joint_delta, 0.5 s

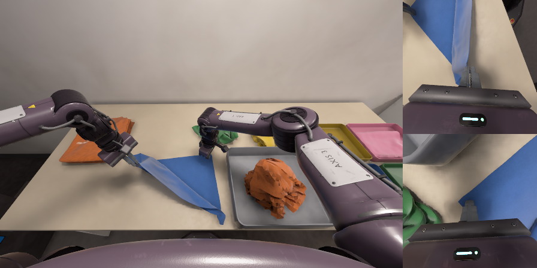R joints 80 4 -114 58 -64 4 87, 534 -42 14, 0 0 -100, -87 50 1, 0. L joints 106 70 -113 118 -73 8 12, 407 257 186, 0 -17 -99, -81 57 -10, 3. Torso joints 779. Base. Head 0 50. Camera 130 -13 689, 64 1 -77, 0 -100 -1

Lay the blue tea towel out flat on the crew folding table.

R496494494470503511481500 L462637467553511427393503 B500500500
